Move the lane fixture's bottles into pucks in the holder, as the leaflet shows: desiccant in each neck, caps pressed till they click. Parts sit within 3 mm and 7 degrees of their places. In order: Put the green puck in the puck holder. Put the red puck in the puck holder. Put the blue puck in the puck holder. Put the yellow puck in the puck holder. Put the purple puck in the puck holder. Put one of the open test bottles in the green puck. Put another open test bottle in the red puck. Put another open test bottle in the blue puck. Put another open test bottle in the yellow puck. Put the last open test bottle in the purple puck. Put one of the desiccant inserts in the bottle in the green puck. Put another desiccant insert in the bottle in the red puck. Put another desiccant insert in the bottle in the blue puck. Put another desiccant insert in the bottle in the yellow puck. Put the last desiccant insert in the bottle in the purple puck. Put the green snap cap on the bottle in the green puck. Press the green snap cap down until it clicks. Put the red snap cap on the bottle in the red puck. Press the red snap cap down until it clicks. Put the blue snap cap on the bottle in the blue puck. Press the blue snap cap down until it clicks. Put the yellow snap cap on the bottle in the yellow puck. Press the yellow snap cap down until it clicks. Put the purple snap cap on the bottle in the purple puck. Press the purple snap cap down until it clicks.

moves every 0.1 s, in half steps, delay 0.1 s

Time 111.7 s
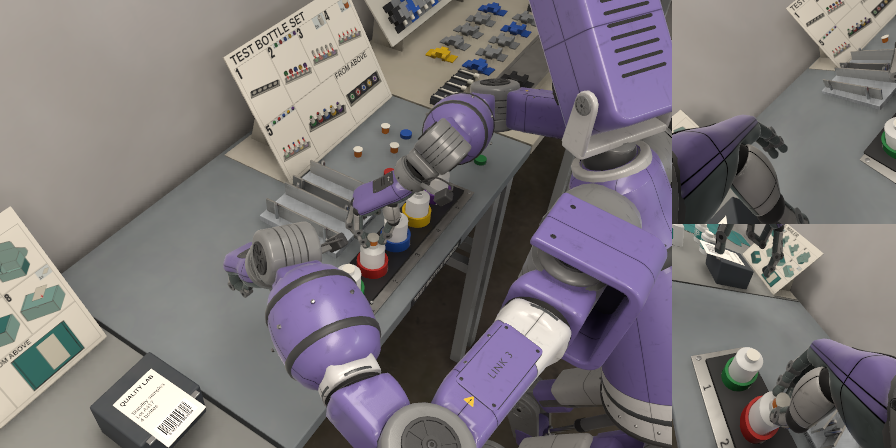C544 R522704455499600500400499502014t515530624i524559625m507559623r490543556e584676517 L477689409500600500562500422079t515501624i524406626m506406625r490460566e526651324

Rt500492500i500510500m500512502r500498504
R501502503t500488500i500514500m500520502r500499505
R499490506i500512500m500523502r500499505
R500476515m500510501r500499506
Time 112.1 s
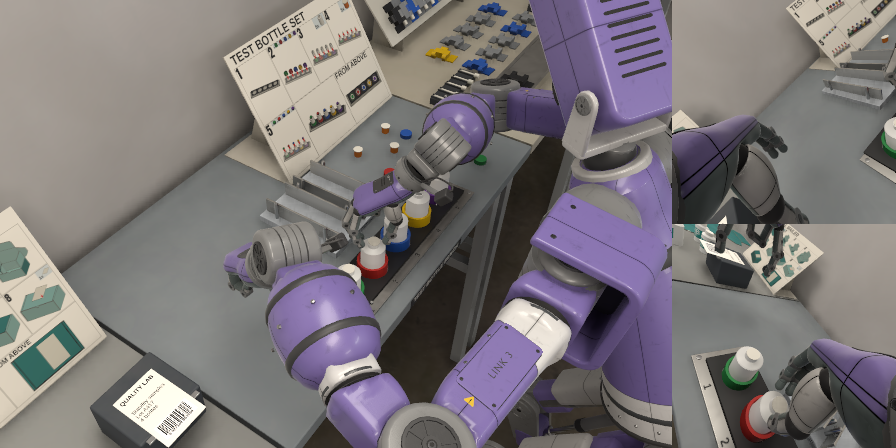C544 R522704455500600500400500502041t515520624i524573626m507578625r490542560e584676518 L477689409500600500562500422079t515501624i524406626m506406625r490460566e526651324

R499470543m500498500
R498476571m500494500r500499504
R497488592e558484547
R495502602e567488546
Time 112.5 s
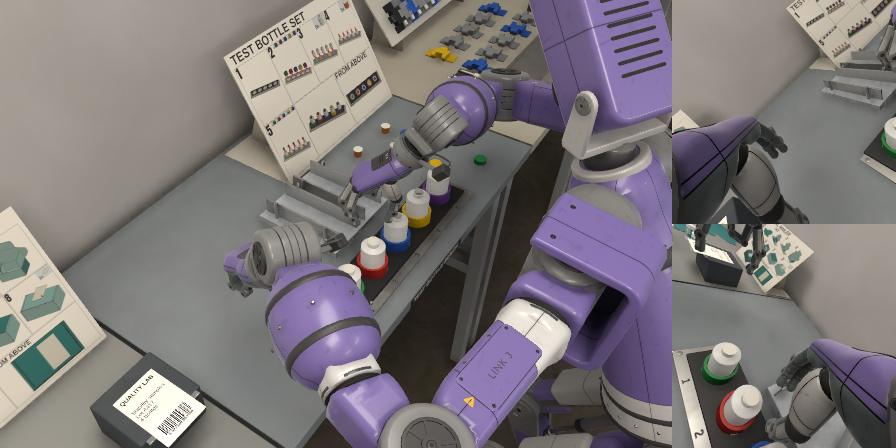C544 R522699469500600500400500502042t515518624i524575626m506576625r490540566e592673525 L477689409500600500562500422079t515501624i524406626m506406625r490460566e526651324

R496510607
R497514608
R497516610
R496516605
